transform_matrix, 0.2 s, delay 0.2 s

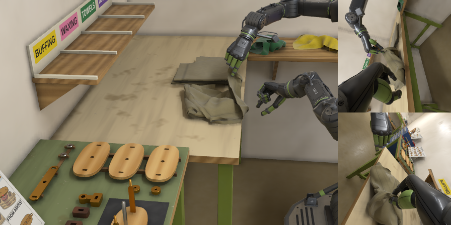R 496 -83 123, 36 1 -93, 21 97 9, 0, tips 16 38 126, 17 54 126, 6 45 63, -10 43 56, -22 42 51. L 383 117 70, 63 10 -77, -39 90 -21, 16, tips 15 -25 124, 16 -69 126, 6 -44 74, -10 -40 66, -21 -39 60. Base. Camera 420 1668 855, 17 -87 -46, -98 -17 -4
right matrix: -0.909 0.210 0.359 0.496 0.228 0.974 0.006 -0.083 -0.349 0.087 -0.933 0.123; gripper: 0.000; thumb: 0.016 0.038 0.126; index: 0.017 0.054 0.126; middle: 0.006 0.045 0.063; ring: -0.010 0.043 0.056; little: -0.022 0.042 0.051
left matrix: -0.674 -0.390 0.628 0.383 -0.431 0.898 0.095 0.117 -0.600 -0.206 -0.773 0.070; gripper: 0.016; thumb: 0.015 -0.025 0.124; index: 0.016 -0.069 0.126; middle: 0.006 -0.044 0.074; ring: -0.010 -0.040 0.066; little: -0.021 -0.039 0.060
base: 0.000 0.000 0.000

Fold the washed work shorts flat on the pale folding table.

right matrix: -0.880 0.234 0.413 0.462 0.249 0.968 -0.018 -0.092 -0.404 0.087 -0.911 0.104; thumb: 0.016 0.053 0.121; index: 0.019 0.040 0.122; ring: -0.011 0.042 0.056; little: -0.021 0.042 0.051
left matrix: -0.673 -0.390 0.628 0.383 -0.430 0.898 0.096 0.117 -0.601 -0.206 -0.772 0.070; gripper: 0.017; index: 0.015 -0.068 0.126
